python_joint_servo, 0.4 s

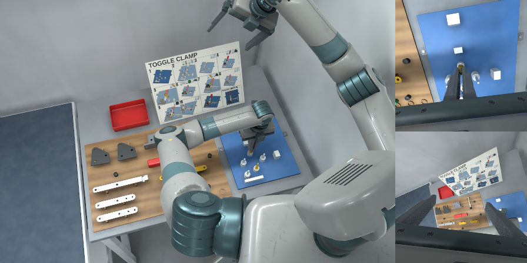R joints 84 -10 -49 69 62 -97 72, 683 221 557, 23 43 -87, -2 -89 -45, 128. L joints 49 22 -73 92 52 -90 86, 561 81 75, 0 0 -100, 38 -93 0, 6. Torso joints 928. Camera -100 211 1292, 50 8 -86, 13 -99 -1
right.servo_j([1.473, -0.170, -0.855, 1.212, 1.087, -1.692, 1.261])
right.gripper.move(0.128)
left.servo_j([0.853, 0.384, -1.276, 1.600, 0.908, -1.570, 1.504])
left.gripper.move(0.006)
torso.move(0.928)

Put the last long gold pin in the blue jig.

left.servo_j([0.848, 0.385, -1.277, 1.595, 0.904, -1.563, 1.501])
left.gripper.move(0.000)
